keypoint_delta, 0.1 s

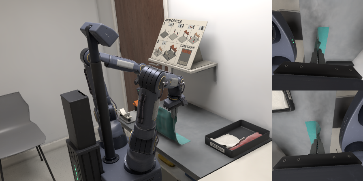R 129 722 1469, -5 97 25, -85 9 -52, 2. L 15 723 1658, 20 97 -16, 85 -9 53, 2. Base. Camera 913, -4 35 93, 99 11 0

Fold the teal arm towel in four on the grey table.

R493511495489502495496500499 L491511494499501500491501495 B500500500
